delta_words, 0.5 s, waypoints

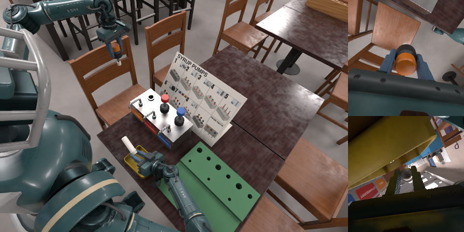R -113 801 332, -76 37 54, -65 -28 -71, 24. L -222 545 717, 4 100 -3, -55 0 -83, 44. Base. Camera 850, 6 82 57, 100 -7 0

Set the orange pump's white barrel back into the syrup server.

R right 1 up 2 away 1 tipaway 5 ccw 3 tipright 8 close 10 L right 0 close 11 B500500500
